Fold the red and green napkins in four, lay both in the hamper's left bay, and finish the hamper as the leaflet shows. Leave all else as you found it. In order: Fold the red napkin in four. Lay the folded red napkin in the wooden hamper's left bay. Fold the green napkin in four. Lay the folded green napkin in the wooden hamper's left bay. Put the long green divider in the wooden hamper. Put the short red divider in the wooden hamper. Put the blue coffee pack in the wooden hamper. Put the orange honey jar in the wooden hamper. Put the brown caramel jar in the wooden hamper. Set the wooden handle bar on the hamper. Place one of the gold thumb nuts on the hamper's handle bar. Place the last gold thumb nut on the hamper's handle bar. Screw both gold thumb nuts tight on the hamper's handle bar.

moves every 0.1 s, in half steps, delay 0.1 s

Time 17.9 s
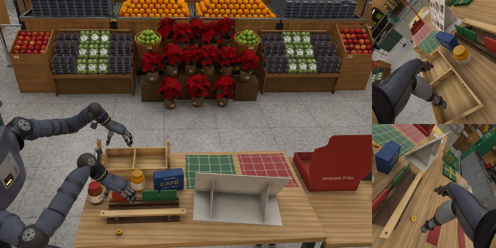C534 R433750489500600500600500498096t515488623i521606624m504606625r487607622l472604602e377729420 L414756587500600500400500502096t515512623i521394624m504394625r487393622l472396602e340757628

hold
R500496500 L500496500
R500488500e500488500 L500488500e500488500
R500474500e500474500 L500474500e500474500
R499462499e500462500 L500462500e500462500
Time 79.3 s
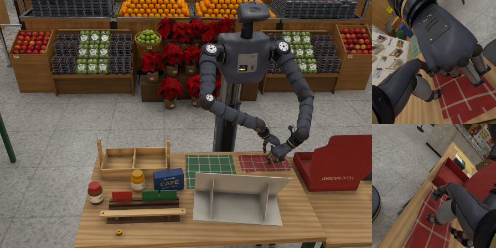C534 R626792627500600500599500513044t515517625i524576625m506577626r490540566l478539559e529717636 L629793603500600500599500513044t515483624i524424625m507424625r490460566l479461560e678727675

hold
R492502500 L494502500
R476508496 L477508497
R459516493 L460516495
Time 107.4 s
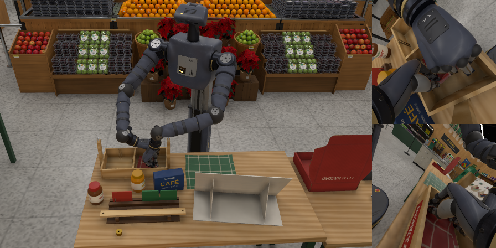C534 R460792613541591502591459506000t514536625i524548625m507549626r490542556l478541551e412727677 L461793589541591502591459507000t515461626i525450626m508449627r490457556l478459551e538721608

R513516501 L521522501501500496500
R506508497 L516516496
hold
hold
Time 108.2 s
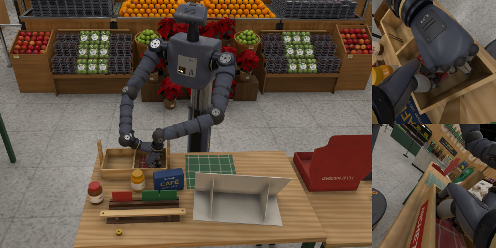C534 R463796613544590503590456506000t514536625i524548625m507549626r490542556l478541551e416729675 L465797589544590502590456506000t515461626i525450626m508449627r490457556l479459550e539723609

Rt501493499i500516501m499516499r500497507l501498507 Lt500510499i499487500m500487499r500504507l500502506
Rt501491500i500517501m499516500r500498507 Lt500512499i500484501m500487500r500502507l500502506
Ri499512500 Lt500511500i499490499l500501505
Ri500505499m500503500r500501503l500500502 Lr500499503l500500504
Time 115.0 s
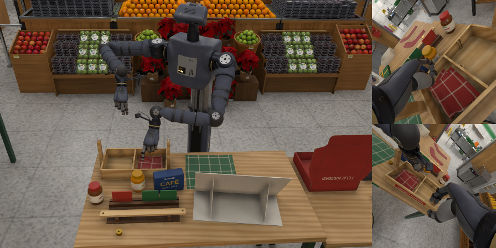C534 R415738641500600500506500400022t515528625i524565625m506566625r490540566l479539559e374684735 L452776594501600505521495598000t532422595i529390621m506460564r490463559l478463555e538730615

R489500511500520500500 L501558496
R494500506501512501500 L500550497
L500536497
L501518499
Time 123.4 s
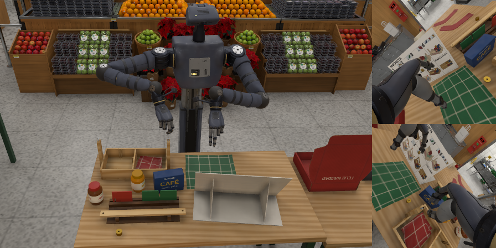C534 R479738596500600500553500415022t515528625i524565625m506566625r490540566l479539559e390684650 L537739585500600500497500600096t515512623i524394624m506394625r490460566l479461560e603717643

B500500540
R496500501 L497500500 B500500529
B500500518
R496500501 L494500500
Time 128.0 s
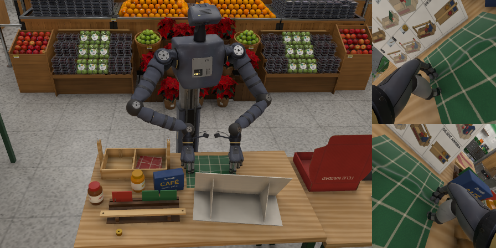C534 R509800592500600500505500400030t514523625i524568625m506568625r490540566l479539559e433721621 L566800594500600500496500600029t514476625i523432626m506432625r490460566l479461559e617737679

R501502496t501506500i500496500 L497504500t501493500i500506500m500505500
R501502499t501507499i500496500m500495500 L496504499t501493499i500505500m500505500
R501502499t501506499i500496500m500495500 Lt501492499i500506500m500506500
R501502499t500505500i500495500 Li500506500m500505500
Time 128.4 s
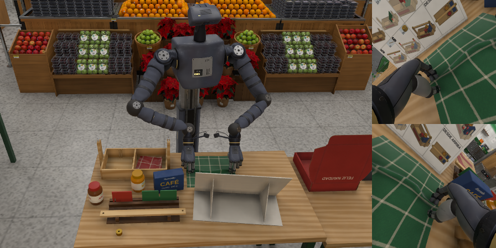C534 R509800592500600500505500400019t515529624i524564625m506562625r490540566l479539559e433721621 L565800594500600500496500600017t514470625i523439626m506438626r490460566l479461559e617737679

Ri500496500m500495500 L499502499t501495500i500506500m500506500
R501502501t500503500i500496500m500495500 L499502501t500496500i500506500m500506500
Rt500505500i500495500m500495500 Lt500496500i500506500m500506500
Rt501505500i500495500m500495500 Lt500495500i500506500m500506500
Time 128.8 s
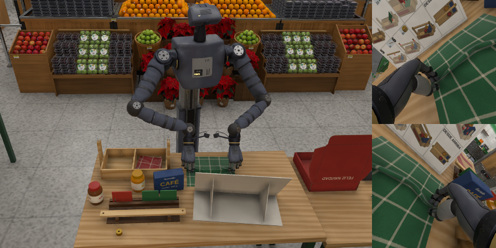C534 R509800592500600500505500400009t514533624i524558625m506557625r490540566l479539559e433721621 L565800594500600500496500600003t515464624i524446626m506445626r490460566l479461559e617737679

Rt501505500i500495500m500495500 Lt500495500i500506499m500506500
Rt501506500i500495500m500495500 Lt500494500m500506500
Rt500506500i500495500m500495500 L501502499t500493500
Rt500506500i500495500m500495500 L501502501t500492498i499504499m499504498
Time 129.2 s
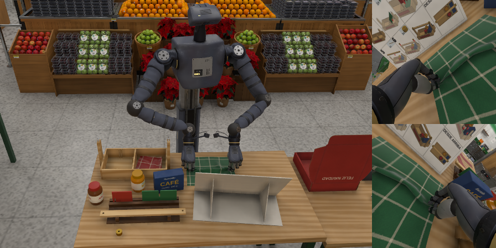C534 R509800592500600500505500400000t515538625i524553626m506551626r490540566l479539559e433721621 L565800594500600500496500600000t515463626i524451625m507450627r490460566l479461559e617737679

R499502499t500508499i500495499 Lt501486495i498506498m499507496r500500498l500500498
Rt500507498i499497499m500497498 Lt501480492i497509496m498510494r500500497l501500497
R500502500t501513495i498495498m499494496r500501498l500500499 L501502499m499510495
Rt502519493i497493497m499491495r500500497l500500497 L501500499r500500497l501499497
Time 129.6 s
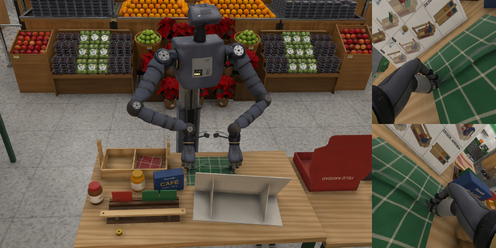C534 R509800592500600500505500400000t514538626i524549625m506550626r490540566l479539559e433721621 L565800594500600500496500600000t515461625i524452625m505451626r490460564l479461557e617737679

R500500500t502520493i498493497m499490495l501500497 Lr500500497
R500496500r500500497 L500498500l500500498
R501492501r500500497l501501498 L499494501r500500497l500500498
R504486499l500500498 L497488500t501481493l500500498
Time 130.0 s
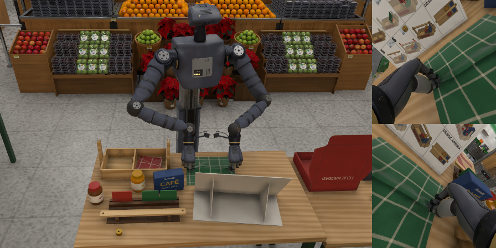C534 R509799592499600500505500400000t514538626i524547625m507549626r491540563l479539556e433721621 L565800594500600500496500600000t515461625i525452625m507451626r490460561l479460555e617737679

R504478499r500500497l500500498 L497480500r500500497l500499498
R503470497r500500497l500500498 L499472499r500499498l500499498
R501460496l500501498 L500460494
R501450493r499501498l500501498e493476490 L500450492r499499499l500499499
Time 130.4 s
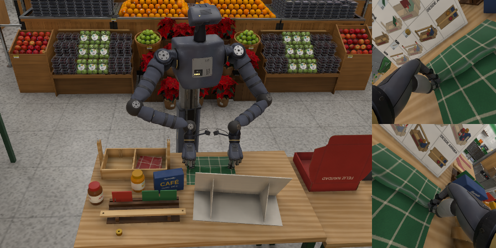C534 R510794591500600500505500400000t514538626i524547625m507549626r491540559l479540554e433719620 L565795594500600500496500600000t515461625i525452625m507451626r491460558l479459552e618736679

R500446489r499501498l500501498e493470487 L501444487r499499499l500499499
R500444483e491470489 L501442484
R500438477r500501499l500501499e491470489 L503436480r500499499
R501430473e493466487 L501432476r500499499
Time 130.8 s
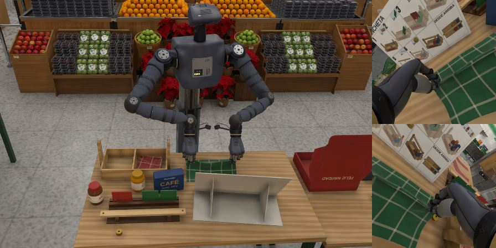C534 R510782588499600500505500400000t514538626i524547625m507549626r490541557l478541551e431714618 L565783591500600500496500600000t515461625i525452625m507451626r490459557l478458551e620732676

R501428470r500502499e493466487 L501428470
R500432472e494466489 L500430469r500498499
R498446476e496472490 L500444475
R500460483 L501460482
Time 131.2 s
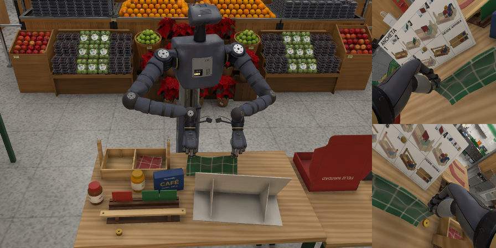C534 R510768582500600500505500400000t514538626i524547625m507549626r490542556l478542551e429707615 L565768585500600500496500600000t515461625i525452625m507451626r490457556l478458551e620726669

R500478492 L501480490
L500492497
R500500500
hold
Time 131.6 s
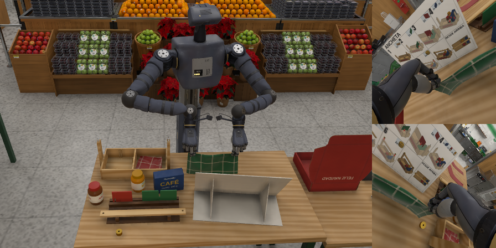C534 R510764581499600500505500400000t514538626i524547625m507549626r490542556l478542551e429704614 L565764583500600500496500600000t515461625i525452625m507451626r490457556l478458551e620724667

hold
R500500500
hold
hold
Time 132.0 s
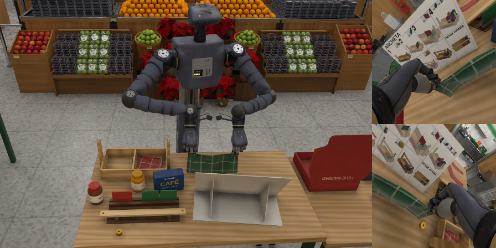C534 R510764581499600500505500400000t514538626i524547625m507549626r490543556l478542551e429704614 L565764583500600500496500600000t515461625i525452625m507451626r490457556l478458551e620724667

hold
hold
hold
hold
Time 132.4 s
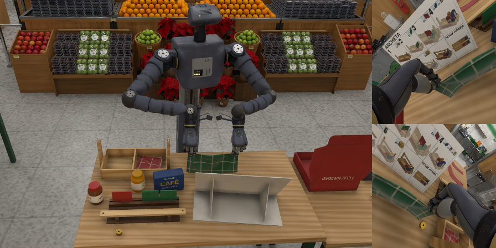C534 R510764581499600500505500400000t514538626i524547625m507549626r490542556l478542551e429704614 L565764583500600500496500600000t515461625i525452625m507451626r490457556l478458551e620724667

hold
hold
hold
hold
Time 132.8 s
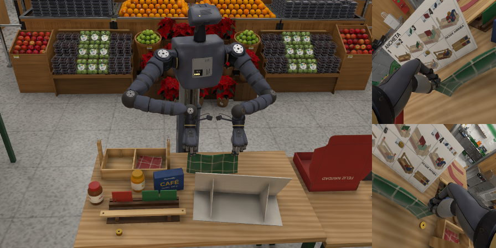C534 R510764581499600500505500400000t514538626i524547625m507549626r490543556l478542551e429704614 L565764583500600500496500600000t515461625i525452625m507451626r490457556l478458551e620724667

hold
hold
hold
R500514503 L500514503
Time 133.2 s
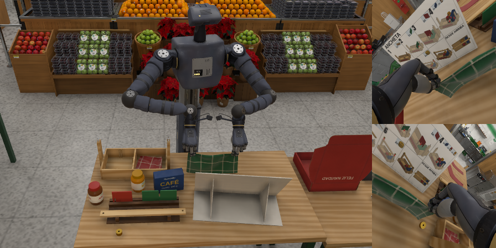C534 R510764581499600500505500400000t514538626i524547625m507549626r490543556l478542551e429704614 L565764583500600500496500600000t515461625i525452625m507451626r490457556l478458551e620724667

R500530508499500499500 L500532508e501508510
R502548527493500499500 L500548525493500499500e510518530
R500558548487500499500 L500554542486500500500
R499560561483500500500 L499562558483500500500
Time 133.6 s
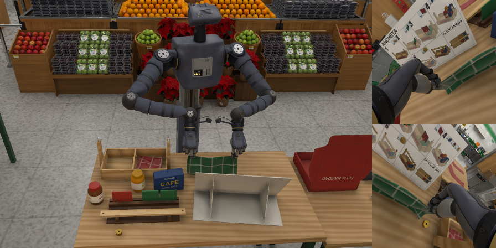C534 R510771584500600497505497400000t514538626i524547625m507549626r490543556l478542551e429707616 L565772586500600497496503600000t515461625i525452625m507451626r490457556l478458551e621726670

R498556565482500499500 L499560564482500499500
R496554564480500500500e509546520 L498556565482500499500
R498552562480500500500e514546520 L498552562480500500500
R500550559479500499500e517550523 L496552561479500499500
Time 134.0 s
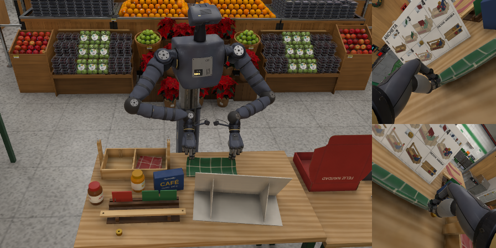C534 R510783597500599483505483402000t514538626i524547625m507549626r490543556l478542551e430717620 L565784599501599483496517599000t515461625i525452625m507451626r490457556l478458551e624735684

R500548559479500499500e520550525 L496550564479500499500
R500544562482500499500e521550527 L496544566480500500500
R498538562483500500500e520546528 L496538564483500500500
R496530555489500500500e514538525 L498530554490500499500
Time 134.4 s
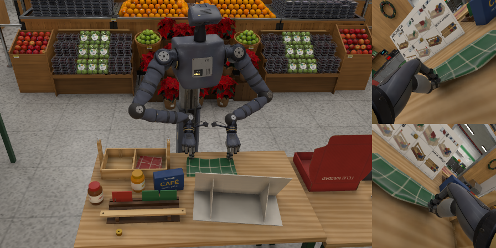C534 R510793609501595469504469405000t514538626i524547625m507549626r490543556l478542551e434728625 L564794612501595469496531595000t515461625i525452625m507451626r490457556l478458551e624741700

R496522547e510526518 L497520542496500499500
R496516533 L499514533
R496510524 L499508524
R499506513 L499504513
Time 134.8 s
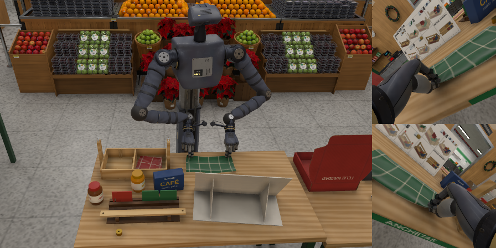C534 R509797618501594466504466406000t514538626i524547625m507549626r490543556l478542551e437734630 L564798621502594466496534594000t515461625i525452625m507451626r490457556l478458551e625743709

R500502506
hold
hold
hold
hold
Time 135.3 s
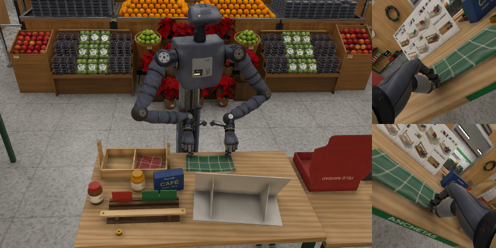C534 R509798620501594466504466406000t514538626i524547625m507549626r490543556l478542551e437735630 L564798622502594466496534594000t515461625i525452625m507451626r490457556l478458551e625743710

R499498499
hold
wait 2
Rt502517494i498497499m499494496 Lt501484494i497506498m498506496r500501501l500500501
Rt501505497i500507501m500504498r500499502l501499503 Lt500496497i500495500m499496498r500502503
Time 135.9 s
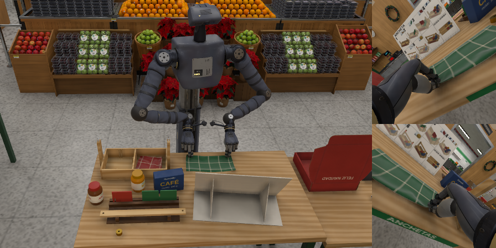C534 R509798619501594466504466406000t514538626i524547625m507549626r490543556l478542551e436734630 L564798622502594466496534594000t515461625i525452625m507451626r490457556l478458551e625743710

Rt501491499i501516502m500516500r500498507l501498507 Lt500510499i500484501m500484499r500501505l501502505
Rt501486499i501520501m500519500r500498509l500498505 Lt500515499i500480501m500481499r500502506l501503507
Rt501484500i500518499m500517501l500499503 Lt500516500i500482500m500483500r500501504
Rt500491500i500510499m500508500r500500504l500500502 Lt500509500i499491499m499492500l500501504
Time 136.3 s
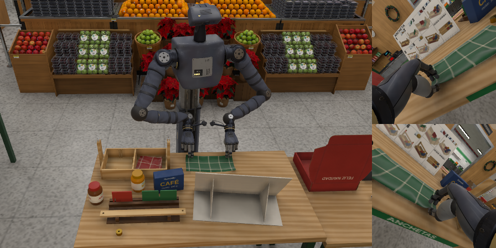C534 R509798619501594466504466406019t515530624i524563626m507565625r490540564l478540557e436734630 L564798622502594466496534594020t515471624i524436626m507435625r490459562l479461557e625743710

Rm500502500 Lt500503500r500500502
hold
Rl500500501 Lr500500502
Lr500500502
R500498503 L499496504
R499490510 L499490513
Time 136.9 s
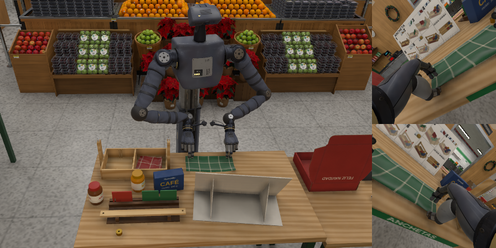C534 R509798619501594466504466406031t515524624i524569626m507569625r490540566l478540559e436734630 L564798622502594466496534594031t515476624i523430625m506430625r490459565l478461559e625743710

R497478517503500500500l501499501 L500478517503500500500
R497464517508500500500 L500464517510500501500e517482491
R503454506518500501500 L499454504518500501500e520478472
R507448493527498501500 L494448489525502500500e514480452
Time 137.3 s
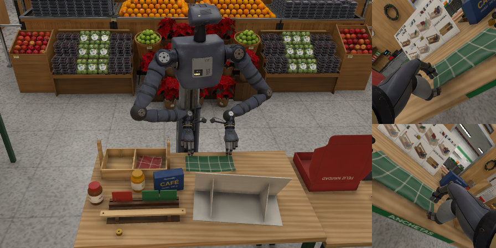C534 R508793622501595469504469405031t515524624i524569626m507569625r490540566l479539560e435734630 L563794625501595469496531595031t515476624i523430625m506430625r490459566l479461559e627741711

R510456487525488503500 L489454480524512498500
R514472491514476503500 L486470480514526497500
R517484497504468504500 L483484480506534497500
R520490500501464504500e489466480 L483490480504536499500
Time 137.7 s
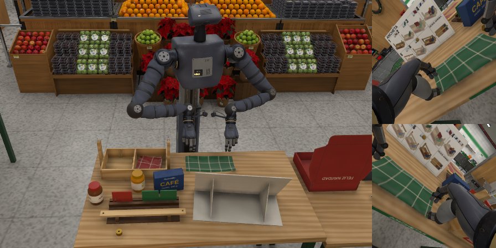C534 R510785621501599484513484402030t515524624i524569626m507569625r490540566l479539560e432726626 L561785623500599483505517598031t515476624i523430625m506430625r490459566l479461559e630736701

R521492498503462503500e489464480 L483492477504536499500
R521494498504464501500e489468483 L480494475503536497500
R521494498503464503500e490470485 L479494473503536497500
R521494498503464503500e491468486 L479494476503536497500
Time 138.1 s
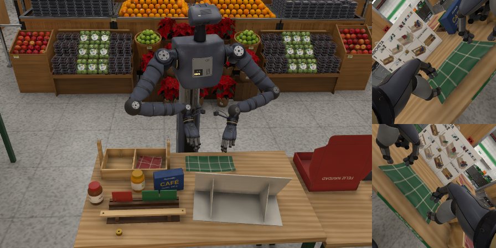C534 R515783621503599486539486409030t515524624i524569626m507569625r490540566l479539560e430720622 L557783618498599486532514594031t515476624i523430625m506430625r490459566l479461559e632731693

R521494498503464503500e494468486 L480492477503536497500
R521494498503464503500 L479492479504536499500
R523492497503464503500 L479492476504536499500
R521494496506464503500 L479492476503536497500
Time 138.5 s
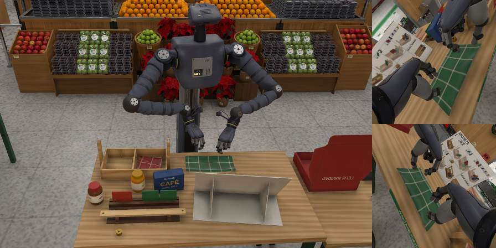C534 R519782621504599489563489423030t515524624i524569626m507569625r490540566l479539560e429713619 L553782613497599489556510582031t515476624i523430625m506430625r490459566l479461559e633724683

R521494496506464503500 L479492476503536497500
R521494498503464503500 L480494477504536499500
R523492500503464503500e515464479 L480494477504536499500
R524492498503464503500e518460476 L480494477503536497500
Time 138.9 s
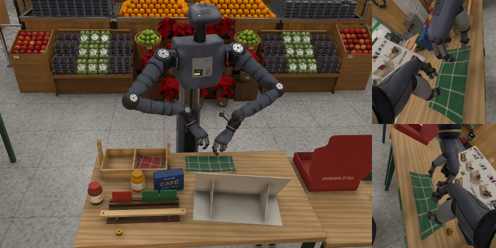C534 R524780620503600493581493442030t515524624i524569626m507569625r490540566l479539560e429707615 L548781608497600492576507564031t515476624i523430625m506430625r490459566l479461559e631715672

R524492498503464503500e524458476 L480494477503536497500
R523492497504464504500 L479494479503536497500
R521492498504464504500 L479494479504536496500
R523494500503464503500 L479494479504536496500
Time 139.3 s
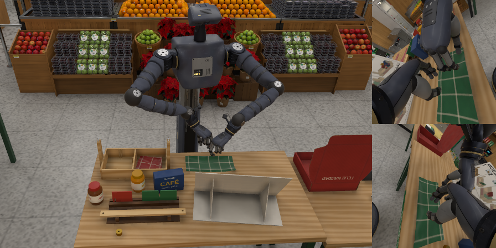C534 R529779620502600496594496466030t515524624i524569626m507569625r490540566l479539560e435698610 L544780603498600495591504542031t515476624i523430625m506430625r490459566l479461559e626708662

R523494500504464501500 L479492476503536497500e460498466
R524492498504464501500 L479492479504536499500
R521492498503470503500 L481492479503532497500
R516496498503476503500 L487496485501524499500
